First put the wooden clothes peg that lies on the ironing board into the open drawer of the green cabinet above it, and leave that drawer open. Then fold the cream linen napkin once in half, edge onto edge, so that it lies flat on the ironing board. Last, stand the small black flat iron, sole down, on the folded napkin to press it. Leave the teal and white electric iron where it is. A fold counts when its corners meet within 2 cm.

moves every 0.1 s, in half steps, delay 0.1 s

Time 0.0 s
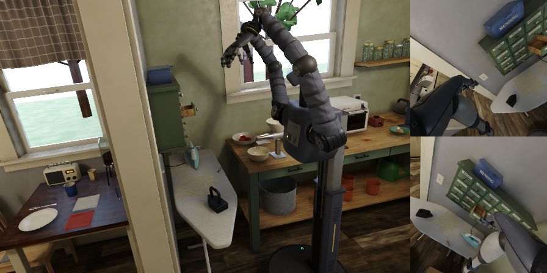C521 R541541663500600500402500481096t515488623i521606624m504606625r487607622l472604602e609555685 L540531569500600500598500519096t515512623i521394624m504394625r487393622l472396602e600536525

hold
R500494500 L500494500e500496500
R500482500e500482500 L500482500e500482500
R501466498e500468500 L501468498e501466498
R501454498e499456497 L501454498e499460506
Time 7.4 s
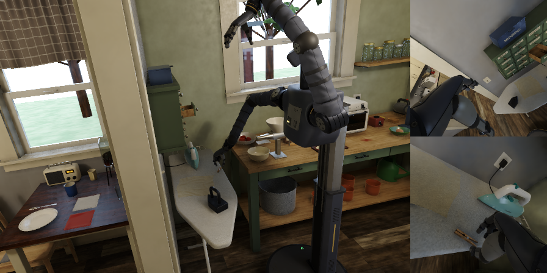C521 R506718674500600500405500532019t515523624i516570625m506543575r490541566l478539560e574611700 L540509569500600500598500519096t515512623i521394624m504394625r487393622l472396602e600514525

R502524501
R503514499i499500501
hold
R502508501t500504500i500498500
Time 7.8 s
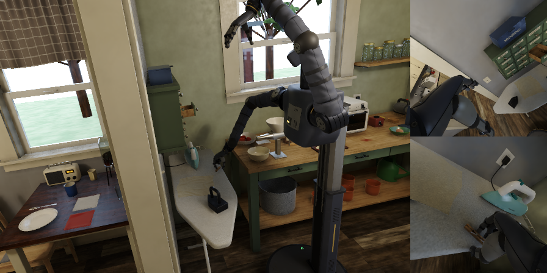C521 R506722674500600500405500532019t515523624i515571625m506543574r490541566l478539560e572614698 L541509568500600500598500519096t515512623i521394624m504394625r487393622l472396602e600514524

Rt501508499i501493499m500500497r500500498l501501498
R501508503501502498500t501512498i501492498r500500497
R499506508500510500500t501516496i501487497m500500497l501500497
R493502515500518500500t501515496i501490497m500500497r500500497l501500497
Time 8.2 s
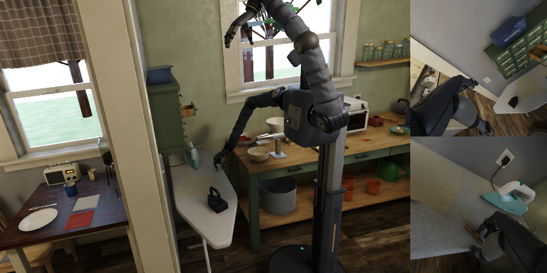C521 R506722674500600500406500533014t515526624i516566625m506543572r490541565l479540558e572614698 L541509568500600500598500519096t515512623i521394624m504394625r487393622l472396602e600514524

R491498516500520500500t501510497i501493498m500500497r500500497
R492494512500516500500i501494499m500500497l500500498
R498496505500510500500m500500497r500500497l500500498
R499498502t501506499i501493498m500500497l500500498
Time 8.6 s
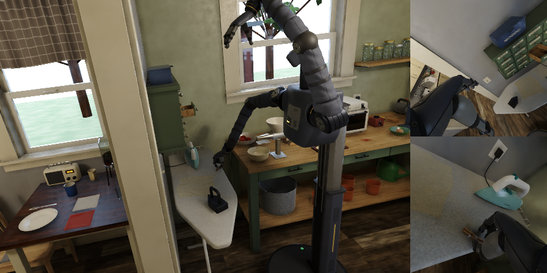C521 R505722677500600500411500545000t516536622i516560623m506543569r490540561l479540555e572615698 L540509569500600500598500519096t515512623i521394624m504394625r487393622l472396602e600514525

Rt501507499i501492498m500500497r500501497l500501498
Rm500500497r500501497l500501498
Rt501509498l500501498
Rt501510497i501491497m500501498r500501498
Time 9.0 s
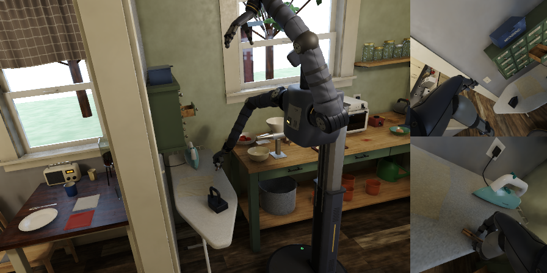C521 R505722677500600500411500546000t516536623i517559624m507544565r490541558l478540553e572615698 L541509569500600500598500519096t515512623i521394624m504394625r487393622l472396602e600514525

Rl500501499
Ri501490496m500501499r500501499
Ri501490497r499501499
hold
